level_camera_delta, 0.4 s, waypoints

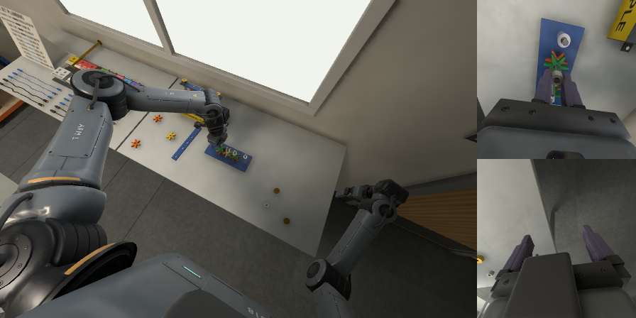R 509 748 91, 0 100 0, 89 0 -46, 94. L -97 729 371, 0 100 0, 45 0 89, 21. Base. Head 28 69. Camera 849, 0 93 36, 100 0 0

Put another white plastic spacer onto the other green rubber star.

R500500499 L500514499499500500496 B500500500
